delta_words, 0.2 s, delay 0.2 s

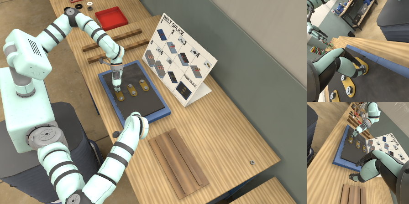R -73 888 466, 0 100 0, -3 0 100, 17, tips 13 19 105, 13 60 106, 5 36 62. L -182 979 726, 1 100 0, -12 0 99, 1, tips 16 -28 104, 14 -47 105, 5 -38 53. Base. Camera 1887, 0 83 55, 100 0 0

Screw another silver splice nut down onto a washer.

R right 0 open 1t500500500i501500500m500500500 L down 2 away 1 tipaway 0 close 1t498489497i502513495m499500500 B500500500
